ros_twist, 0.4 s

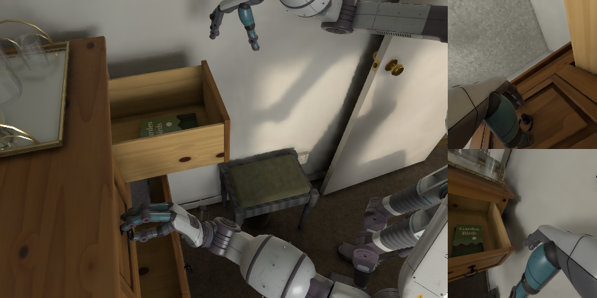R 725 116 545, 0 0 -100, 100 0 0, 119, tips 21 -14 152, 30 130 154, 6 130 155. L 676 702 363, 70 71 4, 3 3 -100, 64, tips 21 -13 153, 30 -97 154, 5 -98 155. Camera 314 898 1063, 32 -56 -76, -87 -50 0

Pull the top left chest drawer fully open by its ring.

right_twist: {linear: {x: 0.000, y: 0.000, z: 0.000}, angular: {x: 0.00, y: 0.00, z: 0.00}}
right_gripper: {position: 0.119}
right_thumb: {thumb_x: 0.000, thumb_y: 0.000, thumb_z: 0.000}
right_index: {index_x: 0.000, index_y: 0.000, index_z: 0.000}
right_middle: {middle_x: 0.000, middle_y: 0.000, middle_z: 0.000}
left_twist: {linear: {x: -0.020, y: -0.019, z: -0.006}, angular: {x: 0.00, y: 0.00, z: 0.00}}
left_gripper: {position: 0.052}
left_thumb: {thumb_x: 0.000, thumb_y: -0.010, thumb_z: -0.001}
left_index: {index_x: 0.000, index_y: 0.000, index_z: 0.000}
left_middle: {middle_x: 0.000, middle_y: 0.000, middle_z: 0.000}
